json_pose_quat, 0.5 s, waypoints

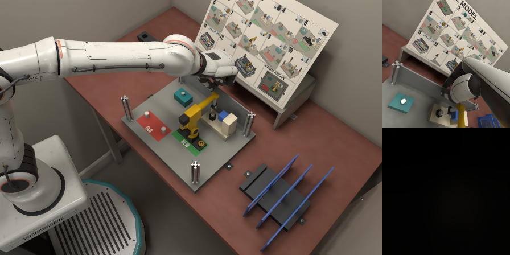R 710 -47 149, 9 0 -100, 99 12 9, 0, tips 21 58 176, 23 77 178, 9 64 89, -14 60 80, -31 60 73. Base. Camera 288 -578 956, 28 45 -85, 85 -53 0
{"arm": {"position": [0.710, -0.047, 0.149], "rotation": [0.035, 0.664, 0.746, 0.030], "gripper": 0.000, "thumb": [0.021, 0.058, 0.176], "index": [0.023, 0.077, 0.178], "middle": [0.009, 0.064, 0.089], "ring": [-0.014, 0.060, 0.080], "little": [-0.031, 0.060, 0.073]}, "base": [0.000, 0.000, 0.000]}

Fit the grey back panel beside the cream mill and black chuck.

{"arm": {"position": [0.709, -0.047, 0.117], "rotation": [0.037, 0.664, 0.746, 0.031], "thumb": [0.024, 0.074, 0.170], "index": [0.026, 0.060, 0.172], "ring": [-0.014, 0.060, 0.079]}}
